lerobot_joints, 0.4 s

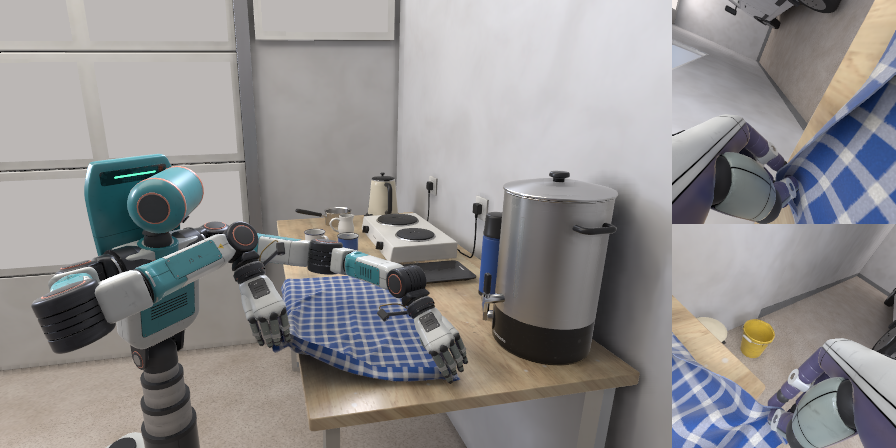R joints 112 29 -84 114 67 -102 113, 535 -30 1009, 10 18 -98, 87 -49 0, 0, tips 16 44 121, 23 54 121, 2 48 123, -12 47 119, -28 50 106. L joints 91 29 -74 52 81 -45 -38, 815 193 902, 41 17 -90, -62 77 -14, 0, tips 19 -51 119, 21 -63 123, 4 -45 122, -13 -50 120, -28 -53 107. Torso joints 278. Camera 1087 -608 1478, -56 78 -28, 82 57 -2
{"right_j1.pos": 111.8, "right_j2.pos": 29.3, "right_j3.pos": -83.8, "right_j4.pos": 114.0, "right_j5.pos": 67.4, "right_j6.pos": -101.6, "right_j7.pos": 113.2, "right_grip.pos": 0, "right_thumb_x.pos": 15.6, "right_thumb_y.pos": 44.3, "right_thumb_z.pos": 121.5, "right_index_x.pos": 23.0, "right_index_y.pos": 54.0, "right_index_z.pos": 120.9, "right_middle_x.pos": 2.4, "right_middle_y.pos": 47.6, "right_middle_z.pos": 122.9, "right_ring_x.pos": -12.3, "right_ring_y.pos": 47.5, "right_ring_z.pos": 119.5, "right_little_x.pos": -28.0, "right_little_y.pos": 50.3, "right_little_z.pos": 106.0, "left_j1.pos": 90.9, "left_j2.pos": 29.2, "left_j3.pos": -73.8, "left_j4.pos": 52.3, "left_j5.pos": 80.9, "left_j6.pos": -45.1, "left_j7.pos": -37.9, "left_grip.pos": 0, "left_thumb_x.pos": 18.5, "left_thumb_y.pos": -51.3, "left_thumb_z.pos": 119.5, "left_index_x.pos": 20.9, "left_index_y.pos": -63.2, "left_index_z.pos": 122.8, "left_middle_x.pos": 3.8, "left_middle_y.pos": -45.0, "left_middle_z.pos": 121.6, "left_ring_x.pos": -12.7, "left_ring_y.pos": -49.6, "left_ring_z.pos": 119.8, "left_little_x.pos": -27.9, "left_little_y.pos": -52.6, "left_little_z.pos": 106.5, "t1.pos": 277.8}

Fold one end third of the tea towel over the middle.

{"right_j1.pos": 110.8, "right_j2.pos": 29.1, "right_j3.pos": -84.5, "right_j4.pos": 112.6, "right_j5.pos": 66.0, "right_j6.pos": -100.4, "right_j7.pos": 112.2, "right_grip.pos": 1, "right_thumb_x.pos": 20.5, "right_thumb_y.pos": 75.9, "right_thumb_z.pos": 101.7, "right_index_x.pos": 19.2, "right_index_y.pos": 35.0, "right_index_z.pos": 112.4, "right_middle_x.pos": 5.4, "right_middle_y.pos": 37.9, "right_middle_z.pos": 117.6, "right_ring_x.pos": -12.3, "right_ring_y.pos": 47.5, "right_ring_z.pos": 119.5, "right_little_x.pos": -27.9, "right_little_y.pos": 50.8, "right_little_z.pos": 106.0, "left_j1.pos": 91.0, "left_j2.pos": 29.0, "left_j3.pos": -73.8, "left_j4.pos": 51.3, "left_j5.pos": 79.7, "left_j6.pos": -43.3, "left_j7.pos": -37.9, "left_grip.pos": 0, "left_thumb_x.pos": 20.2, "left_thumb_y.pos": -76.2, "left_thumb_z.pos": 102.9, "left_index_x.pos": 20.1, "left_index_y.pos": -44.9, "left_index_z.pos": 116.9, "left_middle_x.pos": 5.3, "left_middle_y.pos": -37.5, "left_middle_z.pos": 117.2, "left_ring_x.pos": -12.6, "left_ring_y.pos": -49.5, "left_ring_z.pos": 119.8, "left_little_x.pos": -28.0, "left_little_y.pos": -52.6, "left_little_z.pos": 106.7, "t1.pos": 277.8}
